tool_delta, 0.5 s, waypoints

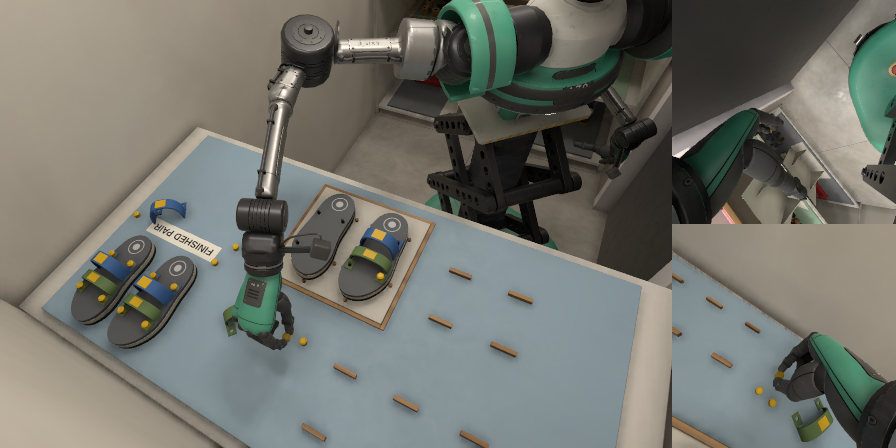R -156 666 246, 16 99 -7, -41 0 -91, 2, tips 15 34 125, 16 59 126, 7 45 65, -10 42 58, -22 41 52. L 663 943 872, -37 61 70, -82 -57 7, 96, tips 15 12 123, 21 -106 124, 4 -106 125, -13 -107 122, -28 -104 102. Base. Camera 1596, -8 81 58, 99 10 0

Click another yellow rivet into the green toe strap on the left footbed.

R509464500507500461498t501505499i501495499m500499502r500500502l500499501 B500500500
